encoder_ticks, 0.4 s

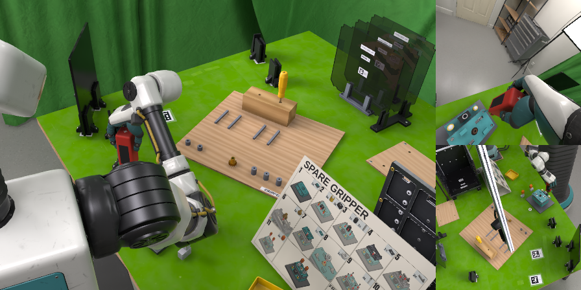R joints 25 24 104 51 -98 -32, 500 -267 275, -1 0 -100, 66 75 0, 36, tips 14 22 124, 21 72 126, 4 74 126, -12 62 121, -28 67 109. Torso joints 457. Base. Camera -435 -99 1088, 69 -31 -66, -39 -92 3
2332,2319,3231,2630,935,1688,36,14,22,124,21,72,126,4,74,126,-12,62,121,-28,67,109,457,0,0,2048

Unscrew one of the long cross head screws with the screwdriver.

2334,2320,3232,2631,933,1690,21,19,61,109,20,48,118,4,59,121,-12,62,121,-28,67,109,457,0,0,2048
